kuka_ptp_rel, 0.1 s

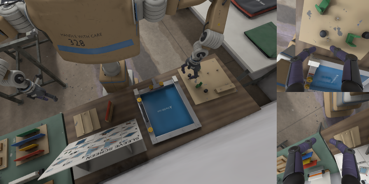R joints 93 54 -98 138 -85 -4 92, 263 -305 162, 0 0 -100, 15 99 0, 37, tips 0 -27 146, 0 26 146. L joints 80 110 -120 125 -54 -18 -44, 99 505 60, 0 -1 -100, 79 61 -1, 38, tips 0 28 146, 0 -27 146. Torso joints 630. Base. Camera 554 224 836, -41 -5 -91, 3 100 -7

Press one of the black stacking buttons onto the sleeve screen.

R: GRIP(36.7)
L: PTP_REL {A1 1.46, A2 1.53, A3 -1.69, A4 -2.00, A5 0.68, A6 0.98, A7 -0.34}
L: GRIP(38.4)
